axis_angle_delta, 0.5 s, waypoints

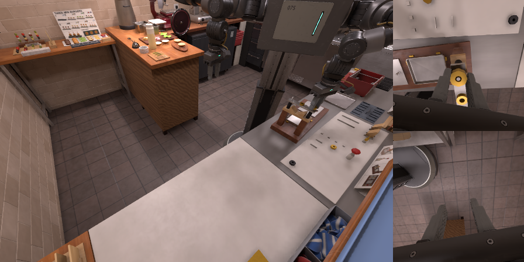R 432 -351 1182, 0 0 -100, 89 -45 0, 42. L 393 166 1090, 1 1 -100, 64 -77 0, 27. Base. Camera 1214 -164 1580, -66 -24 -71, -34 94 0

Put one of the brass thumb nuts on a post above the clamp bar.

right position: 0.0 0.0 0.0
left position: 0.0 0.0 0.0; rotation: 0.00 0.00 -1.00 67.3; gripper: 0.0
base: 0.0 0.0 0.0
